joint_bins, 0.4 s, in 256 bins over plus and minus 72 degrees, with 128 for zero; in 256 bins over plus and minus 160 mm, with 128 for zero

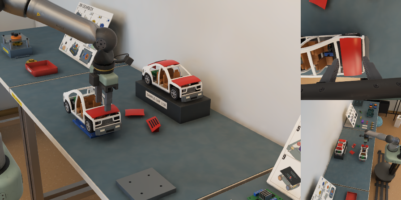R joints -67 48 -83 119 60 71 -45, 461 76 129, 0 13 -99, 2 -99 -13, 54. Torso joints 525. Base. Camera -78 -1051 671, 50 77 -39, 84 -54 0

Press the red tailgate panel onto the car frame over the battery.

133 126 131 114 121 119 95 110 128 128 128 128
